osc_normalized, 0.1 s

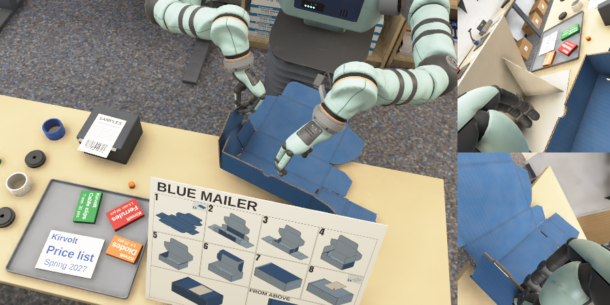R 585 -102 925, 31 -23 -93, 14 97 -19, 0, tips 15 26 103, 17 35 103, 4 34 103. L 709 48 972, 0 0 -100, -82 58 0, 49, tips 12 -9 104, 18 -70 105, 3 -70 105. Base. Camera 1193 69 1717, -52 -17 -84, -34 94 2

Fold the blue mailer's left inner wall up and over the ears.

[0.004, 0.003, 0.001, -0.001, -0.017, 0.008, 1.00, 0.000, 0.000, 0.000, 0.000, 0.000, 0.000, 0.000, 0.000, 0.000, 0.003, -0.001, 0.003, 0.000, 0.002, -0.007, -0.21, 0.000, 0.000, 0.000, 0.000, 0.000, 0.000, 0.000, 0.000, 0.000, 0.000, 0.000, 0.000]
